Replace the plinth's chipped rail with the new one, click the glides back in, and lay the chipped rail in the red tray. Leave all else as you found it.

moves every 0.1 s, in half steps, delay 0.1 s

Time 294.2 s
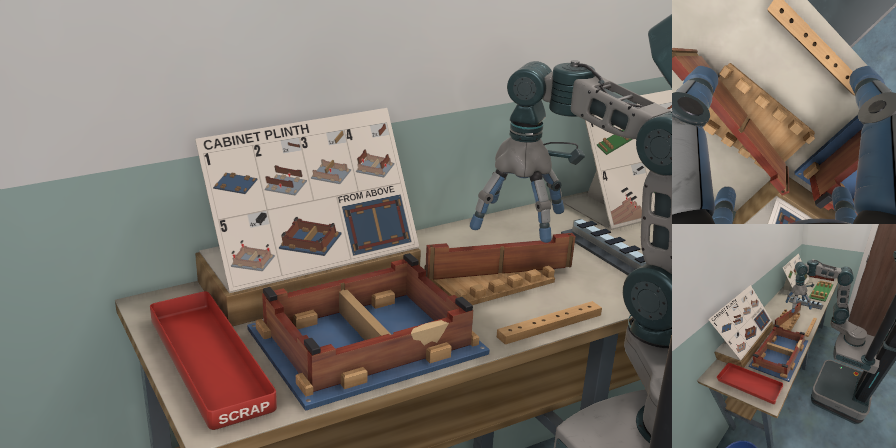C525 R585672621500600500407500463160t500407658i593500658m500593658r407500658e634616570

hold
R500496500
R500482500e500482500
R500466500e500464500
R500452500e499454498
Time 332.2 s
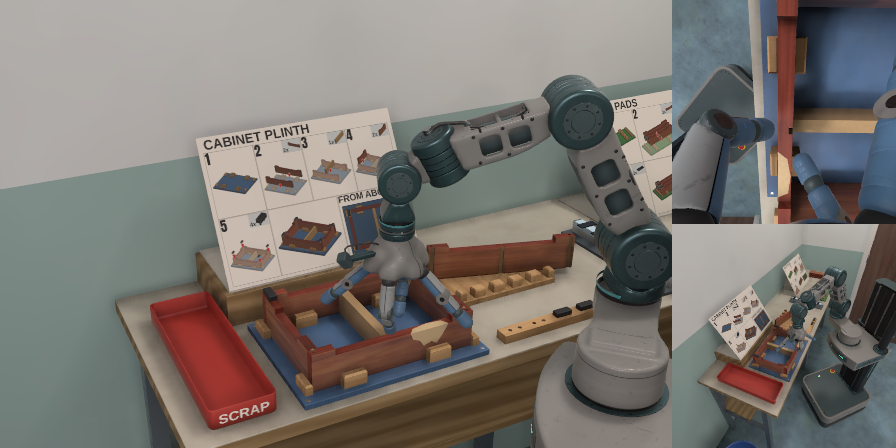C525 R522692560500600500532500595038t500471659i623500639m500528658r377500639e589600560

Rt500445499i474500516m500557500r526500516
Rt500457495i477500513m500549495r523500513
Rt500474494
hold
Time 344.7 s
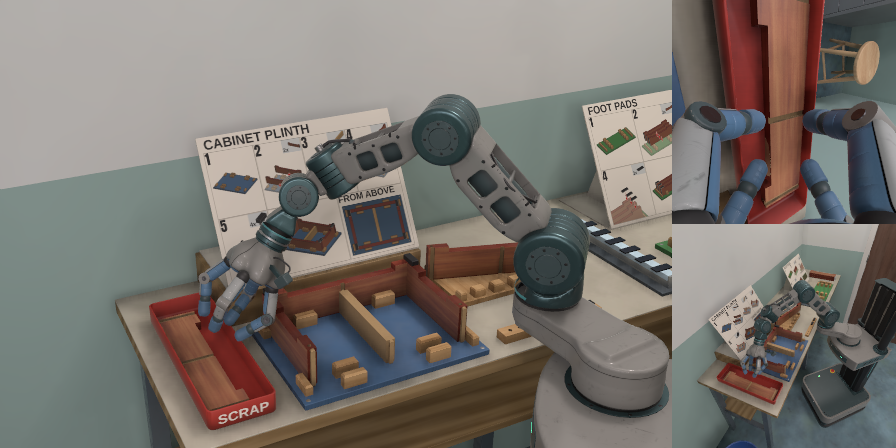C525 R450695571448582475417459538058t500462658i538500657m500538658r462500658e546608573

R560444531502492497500
R564456533505490496500
R566464534505488496500
R567474535505486496500
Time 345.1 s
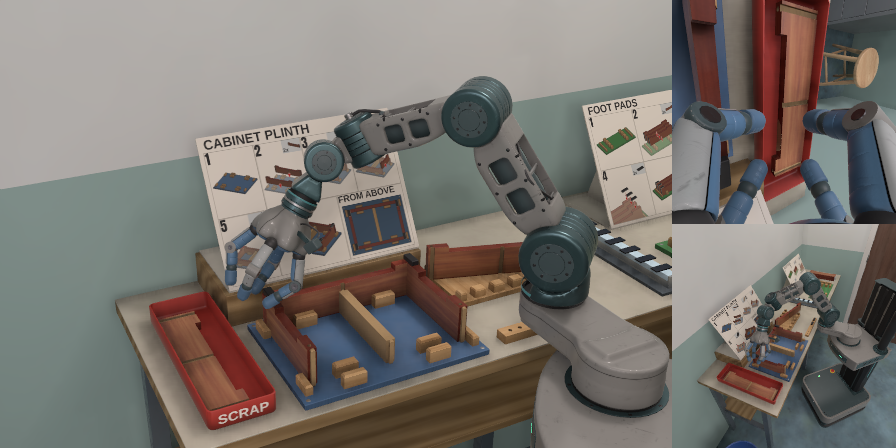C525 R463684577451583475414459531058t500462658i538500657m500538658r462500658e558603575

R568484538508482495500
R575494542509478493500
R586498547511476493500
R598500554512472491500
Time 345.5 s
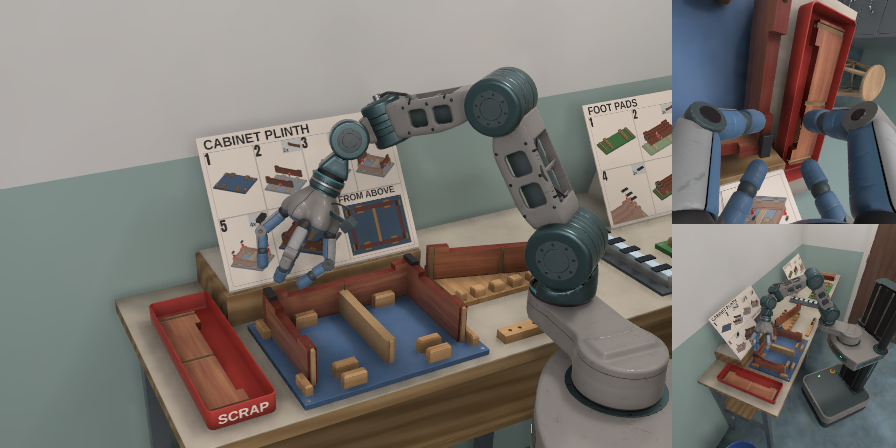C525 R478681586457586473410460517058t500462658i538500657m500538658r462500658e567600578

R607500559514470492500
R612502562515468490500
R615500561515468490500
R612500562515468490500
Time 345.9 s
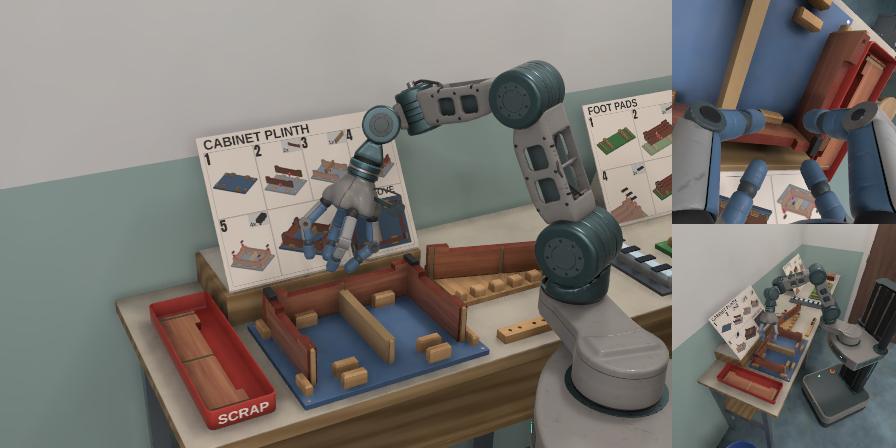C525 R498681597466591474407464496058t500462658i538500657m500538658r462500658e576599581

R612502562513468489500e554500516
R612502562513468489500e553500513
R613502560515468490500e552498506
R612500558515468490500e554496499
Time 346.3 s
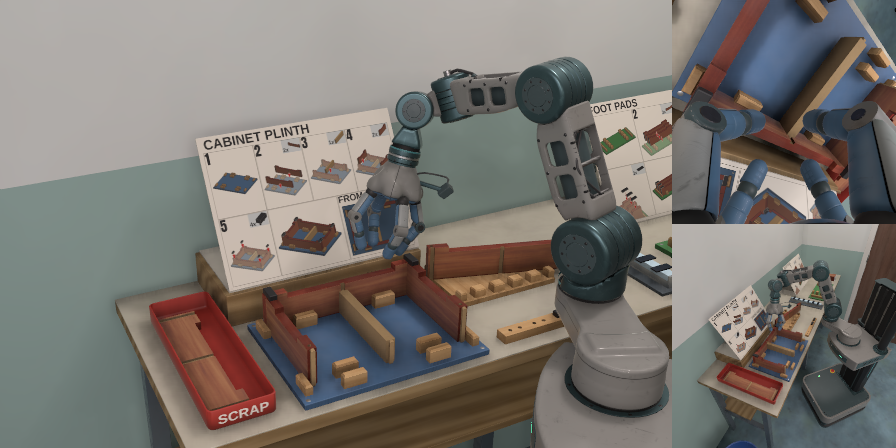C525 R521681610477595478409471471058t500462658i538500657m500538658r462500658e588598584

R613500560516468489500
R612500562516468489500
R610502561517468491500
R610502561517468491500
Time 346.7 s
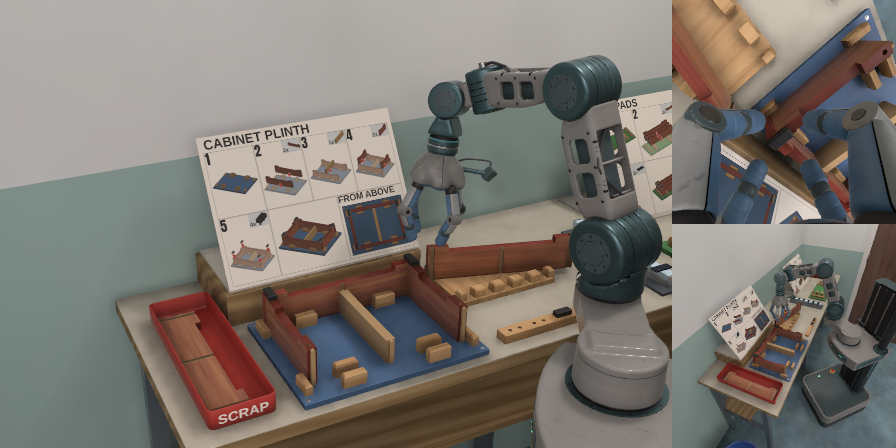C525 R548682625489598485419482445058t500462658i538500657m500538658r462500658e601597584

R611502559515468490500
R603504554515470490500
R591508547514474492500
R576514541511478493500
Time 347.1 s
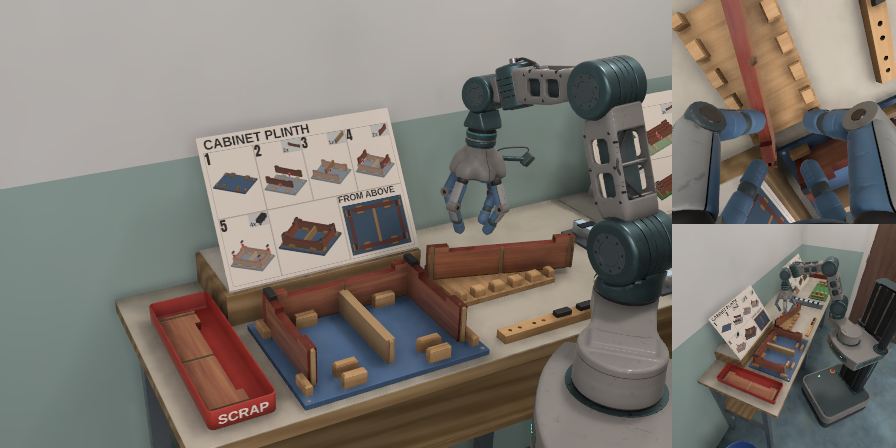C525 R571682638496600494433493427058t500462658i538500657m500538658r462500658e610597583

R559522533510484494500
R541526525508488495500
R526526515507492497500
R513524510
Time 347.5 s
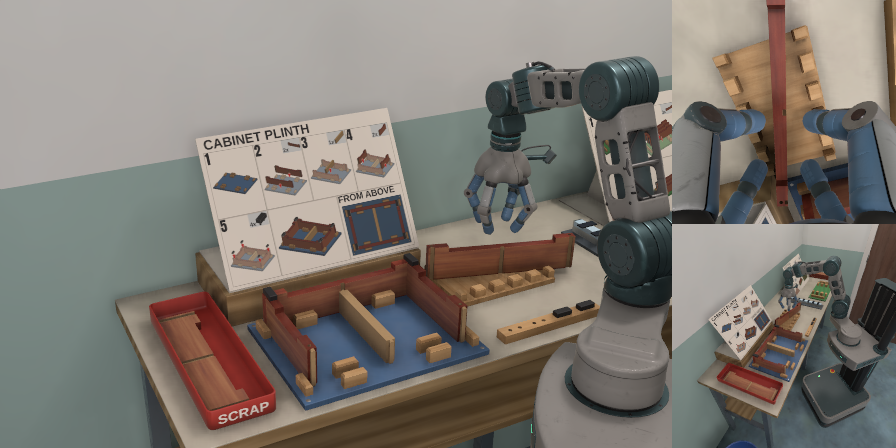C525 R581686644499600498441498420058t500462658i538500657m500538658r462500658e612598583

R506520506
R502514501501500498500
R500508500
R500506500
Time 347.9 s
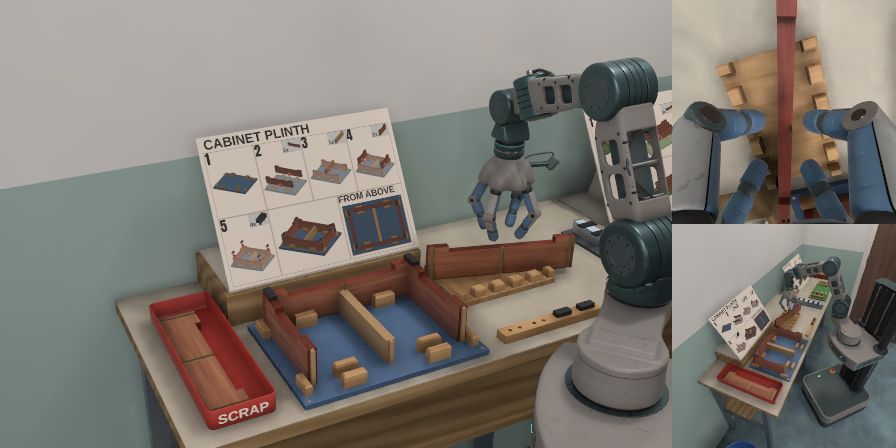C525 R583691645500600500442500418058t500462658i538500657m500538658r462500658e612599585

R500506500
hold
hold
hold
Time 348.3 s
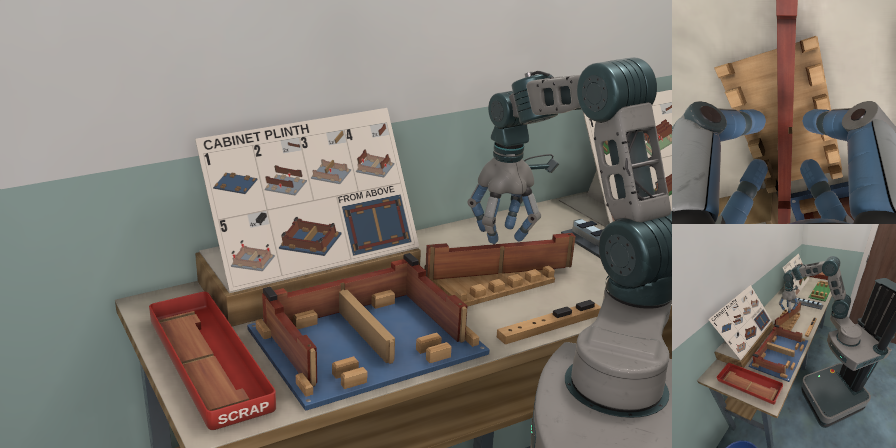C525 R583692645500600500442500419058t500462658i538500657m500538658r462500658e612599585

R502516501
R502530501
R503538499
R501534498
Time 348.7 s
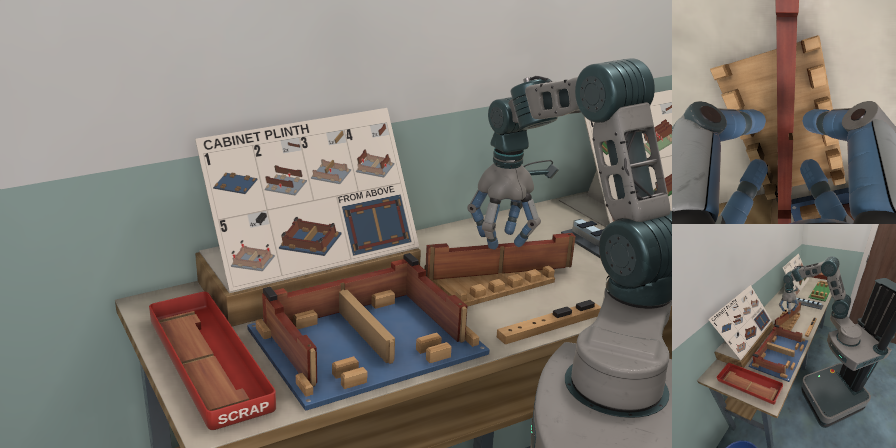C525 R584697645500600500442500419058t500462658i538500657m500538658r462500658e611600587

R501526498
R500518500
R500512500
R501508498500502500500
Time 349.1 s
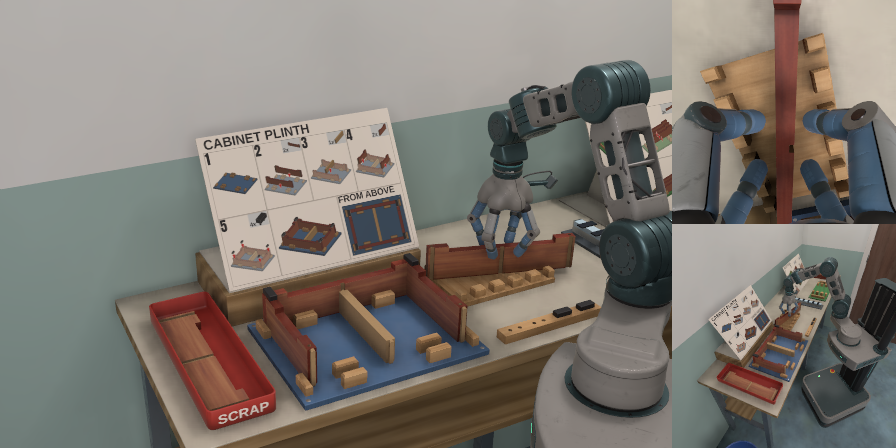C525 R584701645500600500442500419058t500462658i538500657m500538658r462500658e611601588

R501506498
R500504500
hold
hold
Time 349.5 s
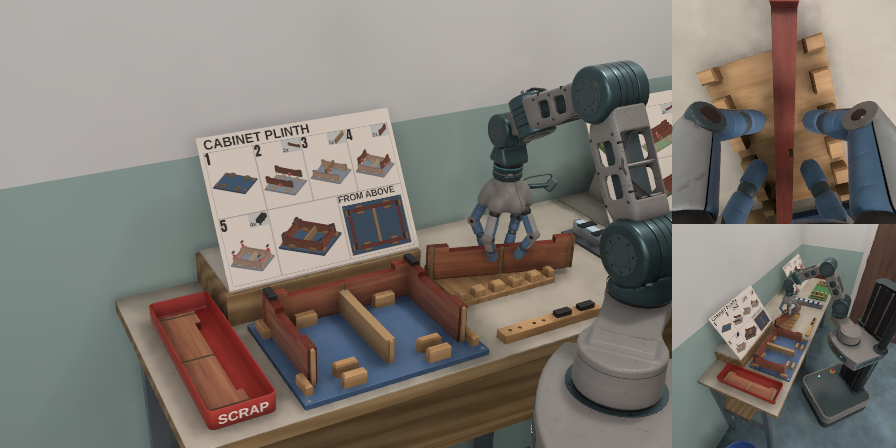C525 R584702645500600500441500419058t500462658i538500657m500538658r462500658e610601588

hold
Rt500505500i495500500m500495500r505500500
hold
Rt500505500m500495500r505500500
Rt500505500i495500500m500495500r505500500
Rt500505500m500495500r505500500
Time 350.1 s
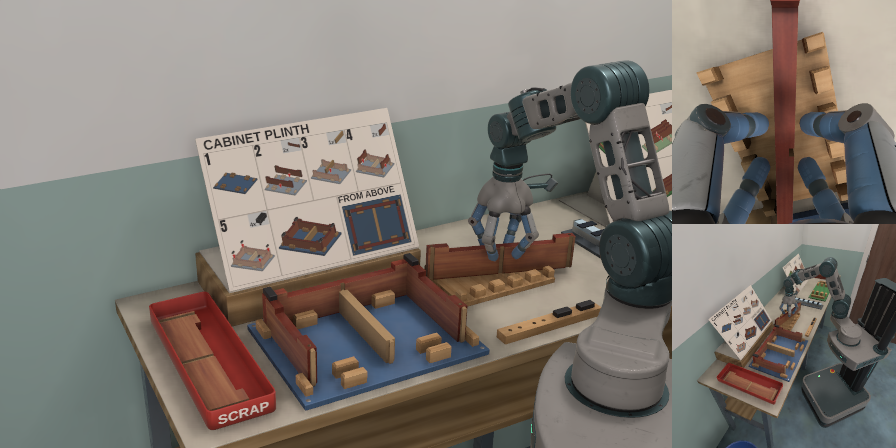C525 R584702645500600500441500419047t500467658i534500657m500533658r467500658e610601588

Rt500505500i495500500m500495500r505500500
Rt500505500i495500500m500495500r505500500
Rt500505500i495500500m500495500r505500500
Rt500505500i495500500m500495500r505500500
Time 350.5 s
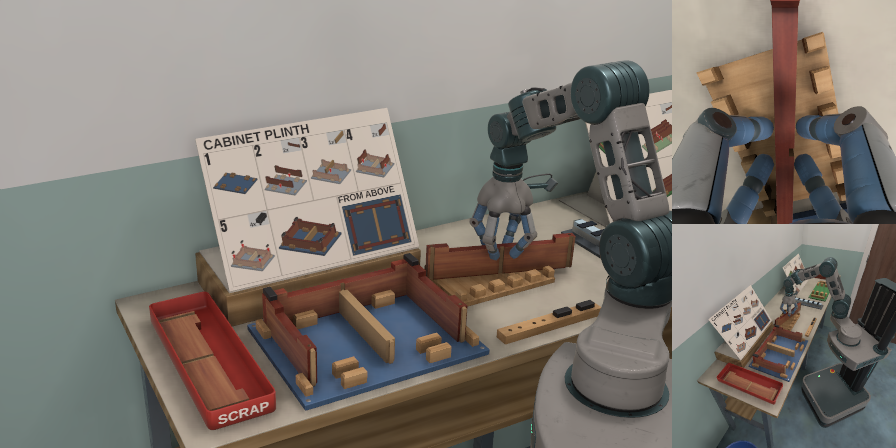C525 R584702645500600500441500419036t500473658i529500657m500528658r472500658e610601588

Rt500505500i495500500m500495500r505500500
Rt500501500i498500500m500500499r505500500
Rt500502499m500497499r502500499
Rt500511495i484500493m500482492r515500493
Rt500521489i470500483m500468483r529500483
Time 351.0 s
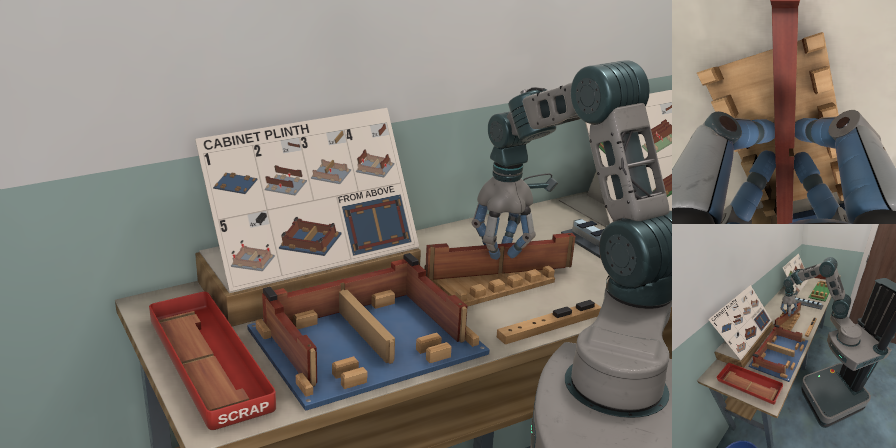C525 R584702645500600500441500419029t500477658i525500658m500525658r477500658e610601588

Rt500526485i462500475m500461475r537500475
Rt500525485m500463475
R500492500r535500476
R500482500
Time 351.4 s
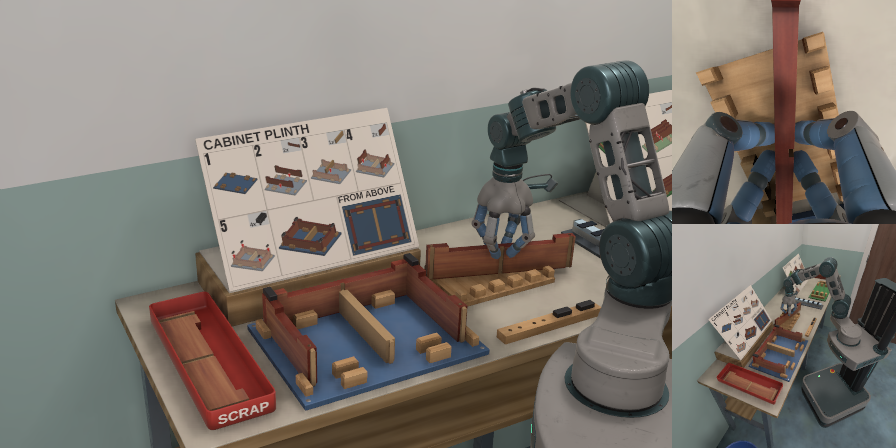C525 R584702645500600500441500419023t500480656i522500657m500522657r479500657e610601588

R498464499
R500448500
R498428499
R498412496500502500500e515488471
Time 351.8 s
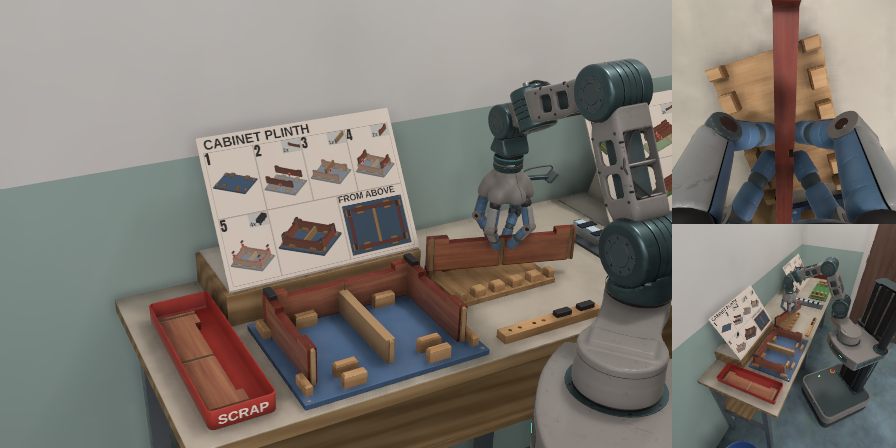C525 R584694645500600500441500419023t500480656i522500657m500522657r479500657e612598584

R495406492500506500500
R493410489500510500500
R486426485500516500500
R482446480500520500500
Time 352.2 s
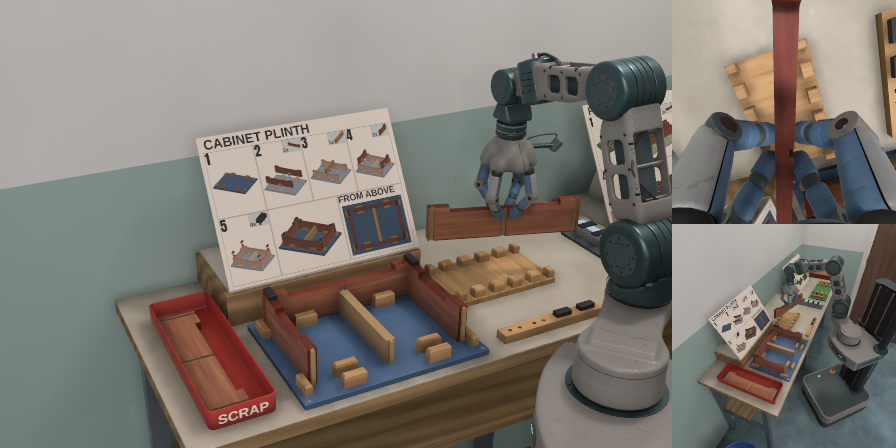C525 R582675643500600501437501422023t500480656i522500657m500522657r479500656e614596578

R480466474498526499500
R477482468498530499500
R470494461500538500500
R461496451500548500500
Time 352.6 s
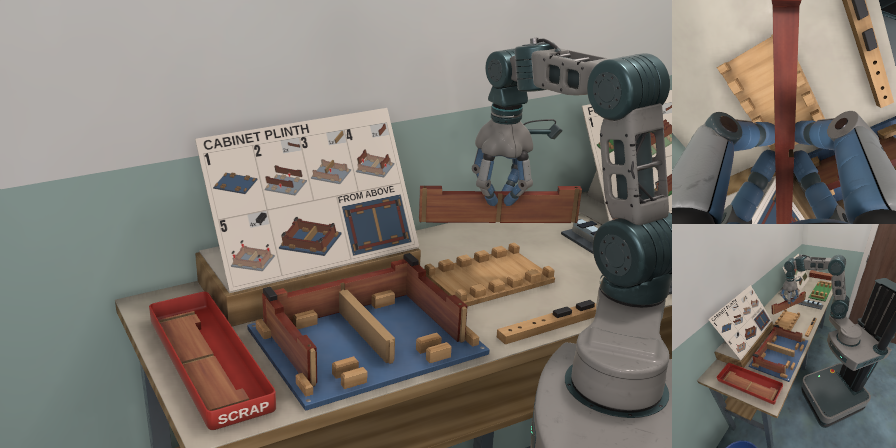C525 R578669637500600501423501437023t500480656i522500657m500522657r479500656e613594574

R454498440499558502500
R448500432499564502500
R447502429500568500500
R445502428498570499500
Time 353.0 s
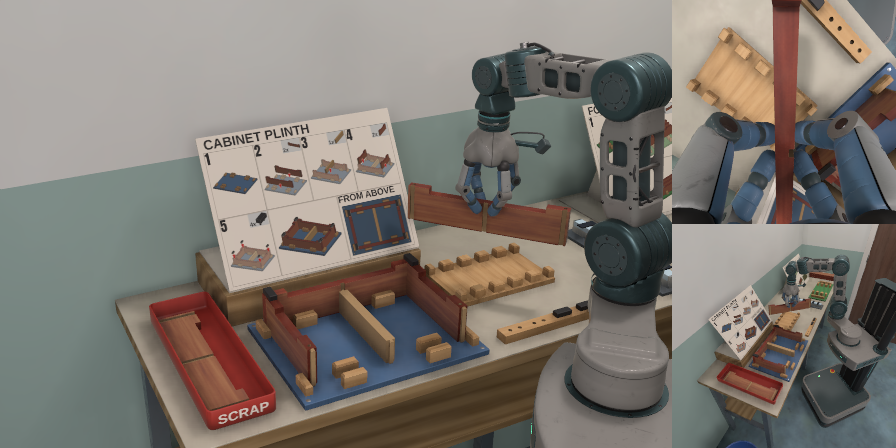C525 R569670624500600501403500475023t500480656i522500657m500522657r479500656e612593567

R444502430499570502500t500523487e499496483
R444500430499570502500
R447500429499570502500
R443502428497570501500
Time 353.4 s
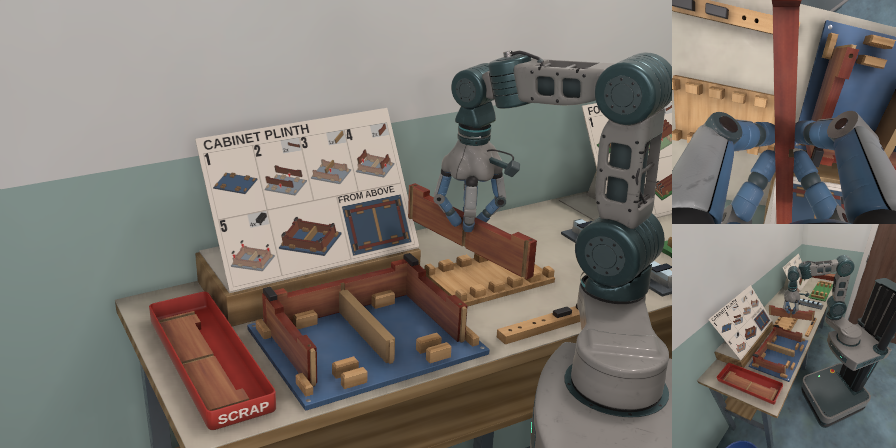C525 R557670609500600501403500526023t500480656i522500657m500522657r479500656e612592563

R445502428497570501500
R449502430499570502500
R447500429500570500500
R445500428500572500500
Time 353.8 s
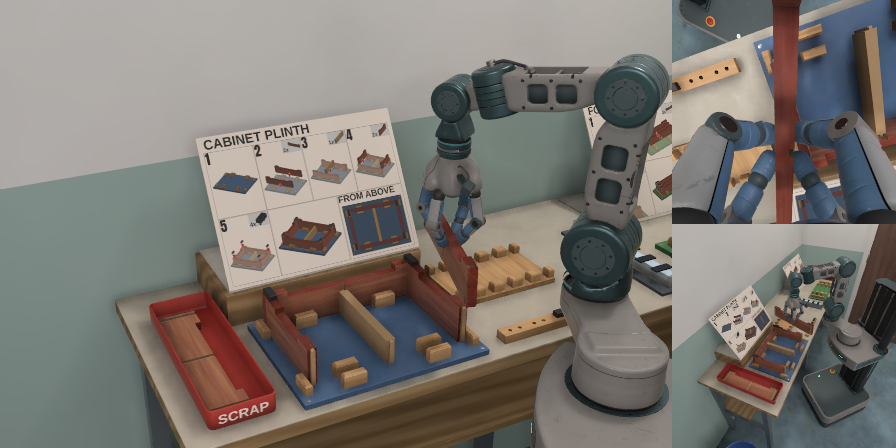C525 R546671594500600501429499570023t500480656i522500657m500522657r480500656e608592561

R445498428499572502500
R447498429499570502500
R449498430499568502500
R448500432499566502500e466500503
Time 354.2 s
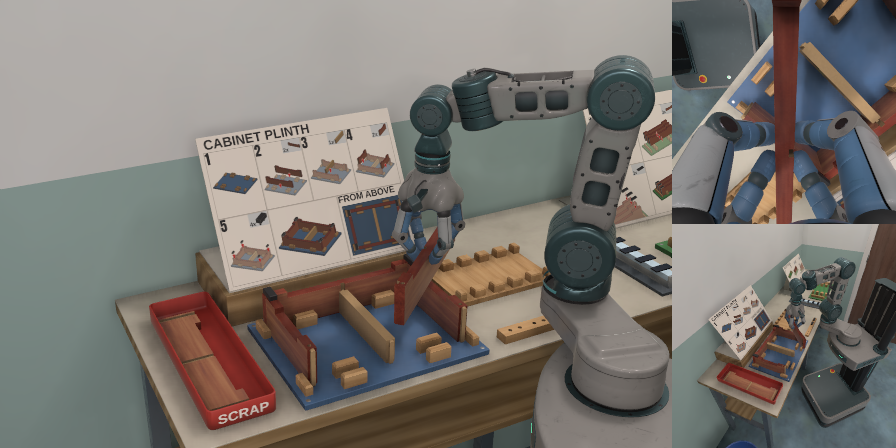C525 R537671580500600501467499594023t500480656i522500657m500522657r480500656e604592560

R452502436499562502500
R457504447497554501500
R464512455497544501500
R472522465500536500500
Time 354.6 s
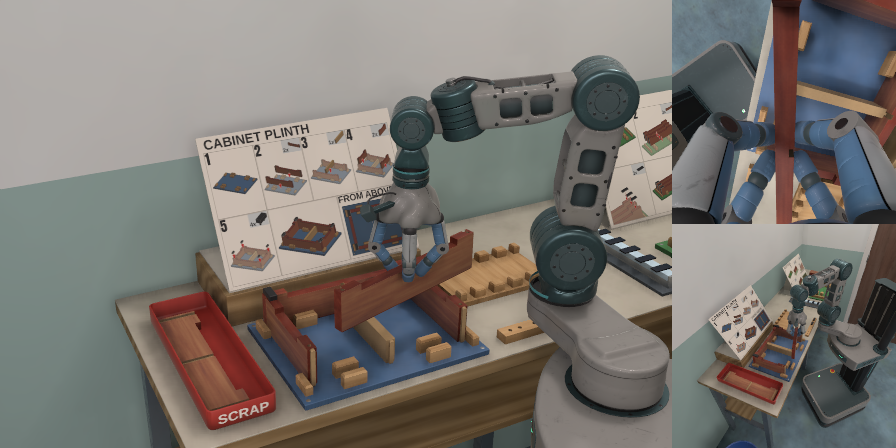C525 R527672567501600501511499599023t500480656i522500657m500522657r480500656e597592559

R483528474500526500500
R490530485499516502500
R495526492499508502500
R498518499
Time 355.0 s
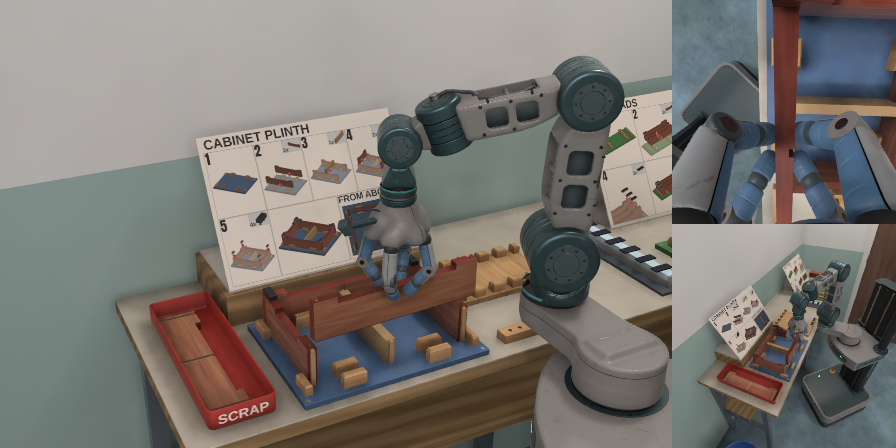C525 R522678561501600500531499595023t500480656i522500657m500522657r480500656e591592558

R500512500
R500508500
R500504500
R500502500
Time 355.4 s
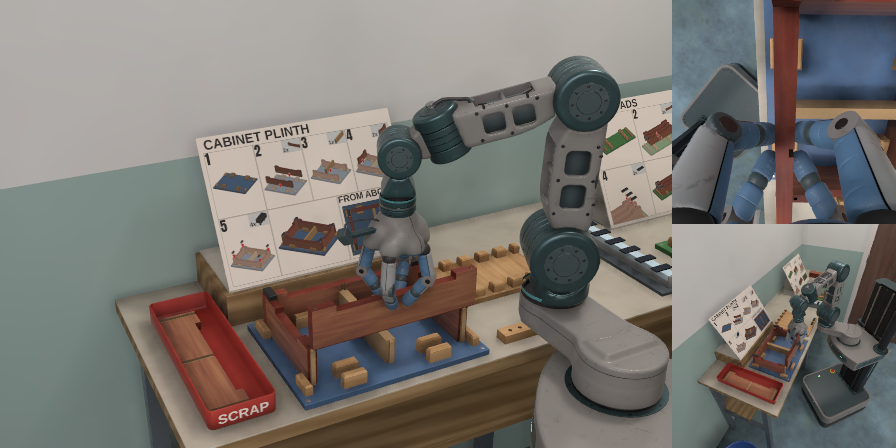C525 R522681560501600500532500595023t500480656i522500657m500522657r480500656e590592558

hold
hold
hold
R500500500
R498502499500502500500
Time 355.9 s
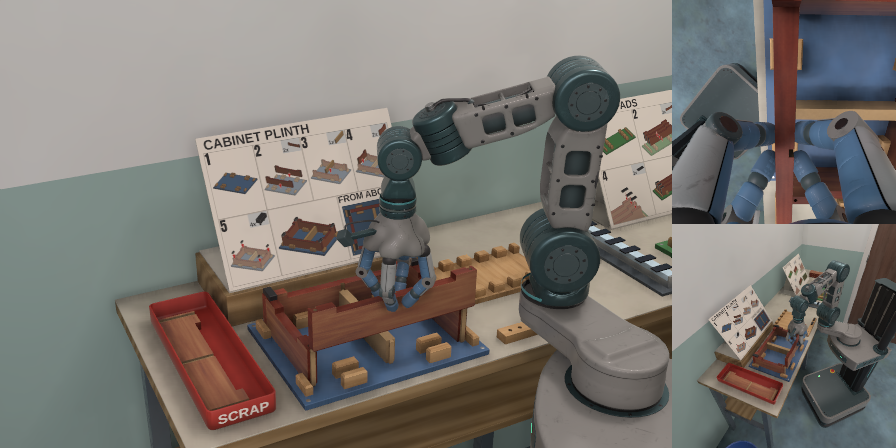C525 R522682560500600500532500595023t500480656i522500657m500522657r480500656e590592558

R498504499
R500506500
R500506500
R500504500
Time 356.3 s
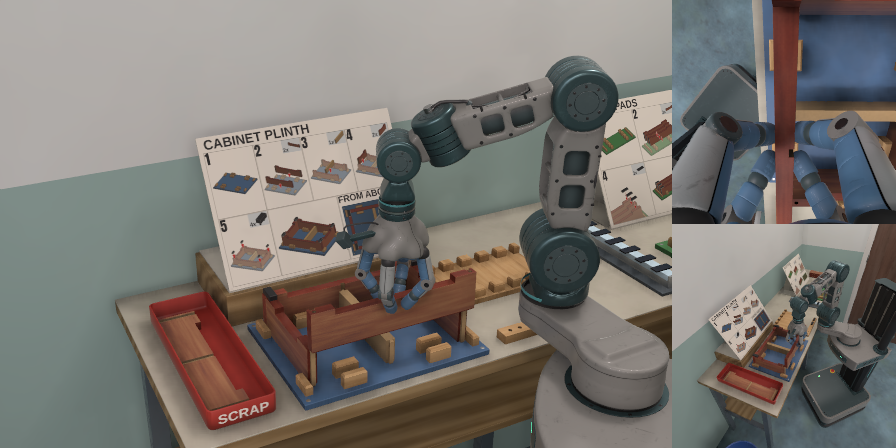C525 R522683560500600500533500594023t500480656i522500657m500522657r480500656e589592558

R500504500
R500506500
R500508500
R500510500
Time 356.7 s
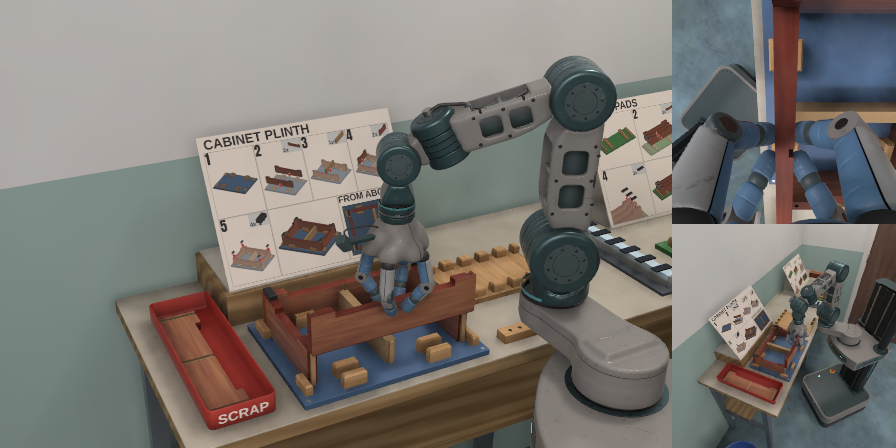C525 R522684560500600500533500594023t500480656i522500657m500522657r480500656e588592558

R500510500
R500510500
R500510500
R502510501
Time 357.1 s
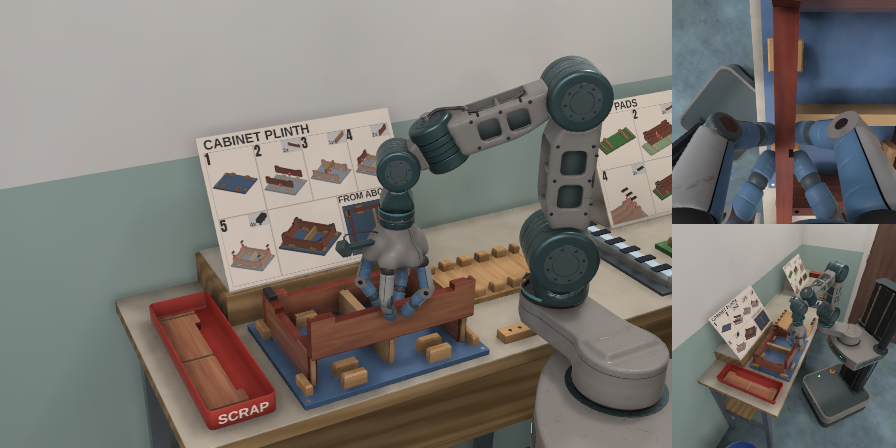C525 R522687560500600500533500594023t500480656i522500657m500522657r480500656e587592558

R502510501
R500508500
R500508500
R500510500
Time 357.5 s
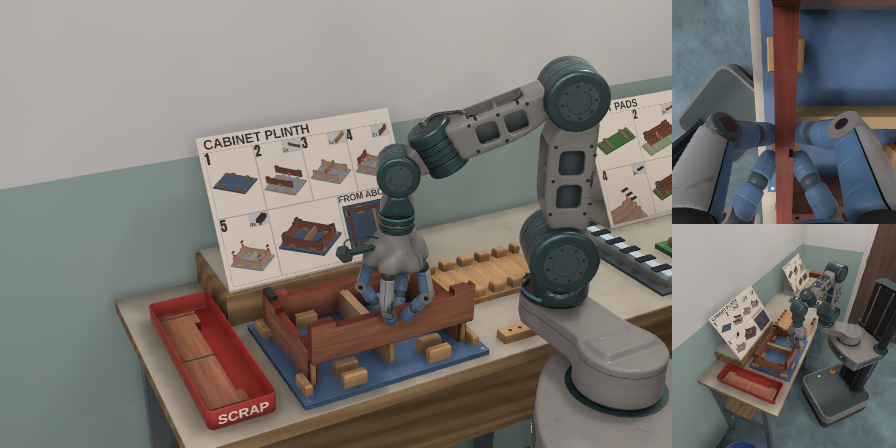C525 R522689560500600500533500594023t500480656i522500657m500522657r480500656e586592558

R500510500
R500510500
R500510500
R500510500
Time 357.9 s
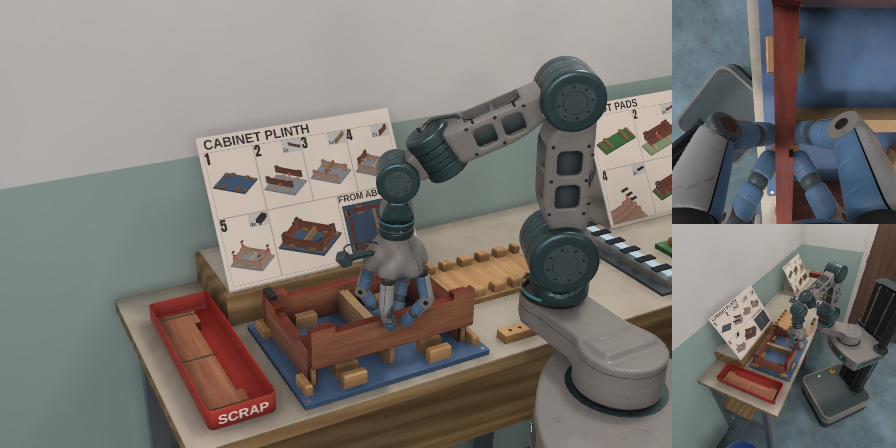C525 R522692561500600500533500594023t500480656i522500657m500522657r480500656e585592558

R500510500
R500510500
R500510500
R500510500
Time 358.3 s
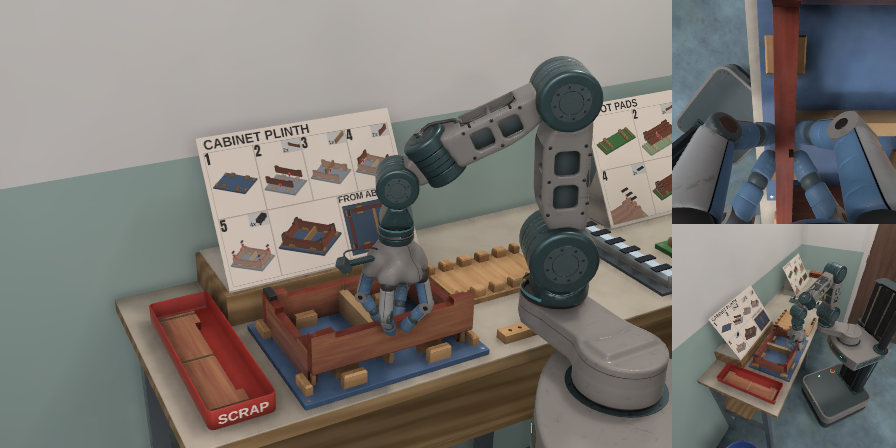C525 R522694561500600500533500594023t500480656i522500657m500522657r480500656e583592558

R502510501
R500510500
R500508500
R500508500
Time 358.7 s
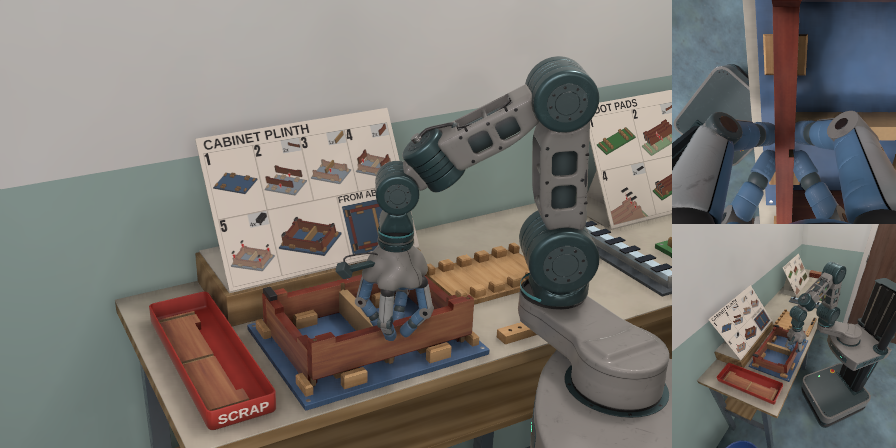C525 R522697561500600500533500594023t500480656i522500657m500522657r480500656e582592559

R500510500
R500510500
R500510500
R500510500
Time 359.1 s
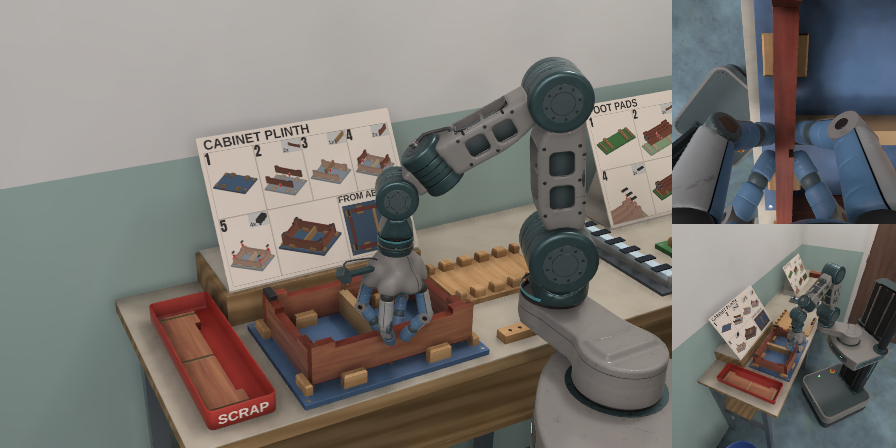C525 R522699561500600500533500594023t500480656i522500657m500522657r480500656e580592559

R500510500
R500510500
R502510501
R500510500
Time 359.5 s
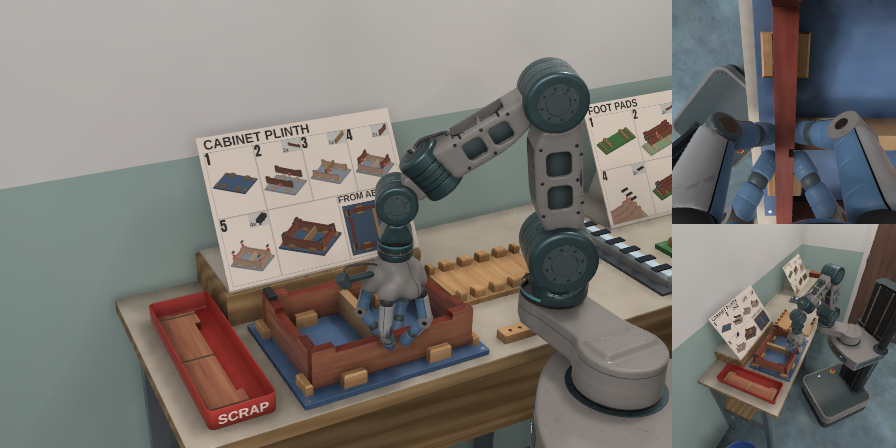C525 R522702561500600500533500594023t500480656i522500657m500522657r480500656e579593559

R500508500
R500498500
hold
hold
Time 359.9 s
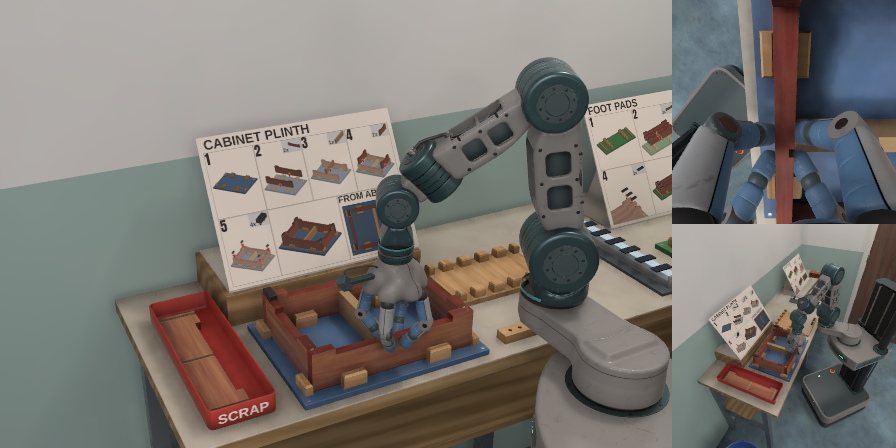C525 R522702561500600500533500594023t500480656i522500656m500522657r480500656e578593559

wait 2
R500500500t500518490i472500483m500471483r527500483
Rt500506497i490500495m500490495r510500495
Rt500499500i501500500m500501500r499500500
Rt500497500i503500500m500503500r497500500
Rt500495500i505500500m500504500r495500500
Rt500484500i515500500m500515500r485500500
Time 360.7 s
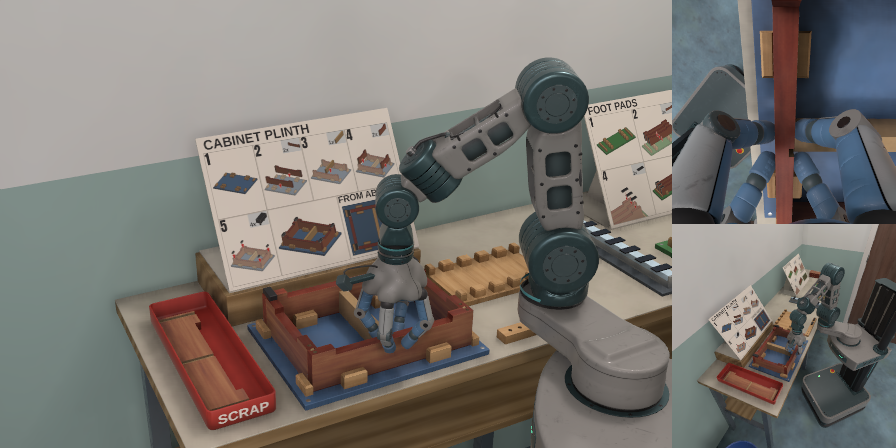C525 R522702561500600500533500594030t500477657i525500657m500525657r476500657e578593559

Rt500482500i517500500m500516500r483500500
Rt500489500i509500500m500510500r488500500
Rt500498501i502500500m500503500r496500500
hold
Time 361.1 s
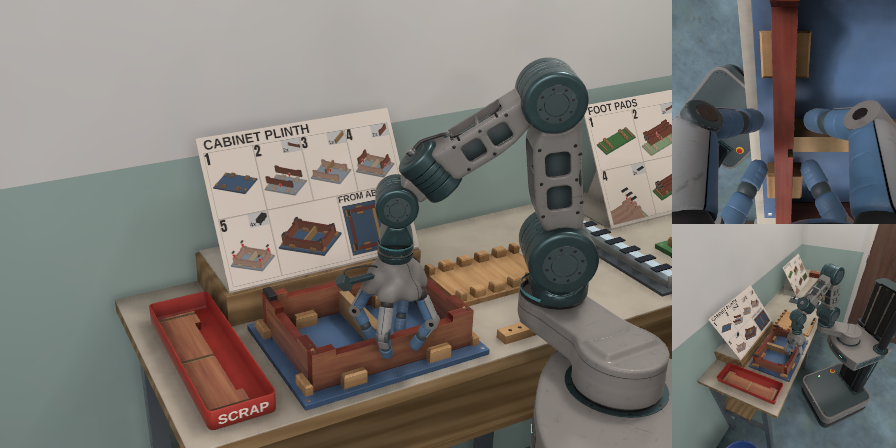C525 R522702561500600500533500594058t500462658i538500657m500538657r461500657e578593559

Rm500499500
hold
R500498500
R500488500
R500472500
R500454500
R500444500
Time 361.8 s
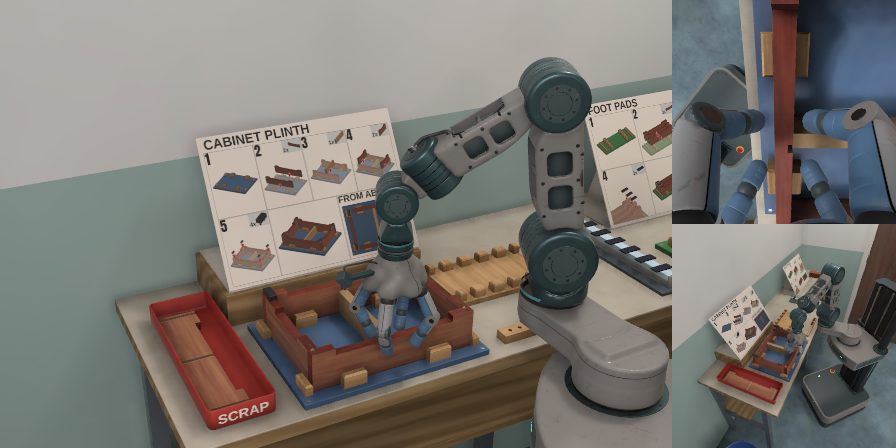C525 R522698561500600500533500594057t500462658i538500657m500538657r461500657e582592558

R500450500
R500462500
R499480502
hold
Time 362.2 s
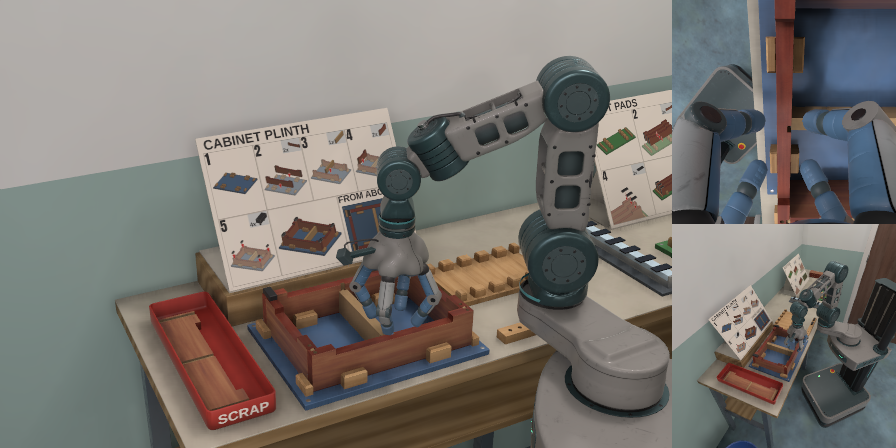C525 R522689561500600500533500594057t500462658i538500657m500538657r461500657e587592558

hold
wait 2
Rt500497501i504500502m500503501r496500502
Rt500484504i522500504m500516504r475500505
Rt500465504i554500500m500534504r444500499
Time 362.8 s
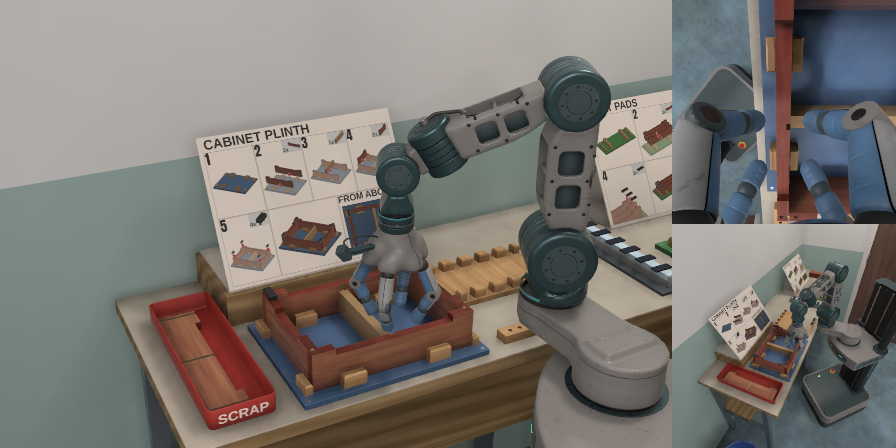C525 R522689561500600500533500594061t500460658i541500658m500540658r459500658e586592558

Rt500454499i567500489m500547500r431500486
Rt500465496i557500482m500538497r445500482
Rt500479495i537500480m500525495
Ri519500486r486500490
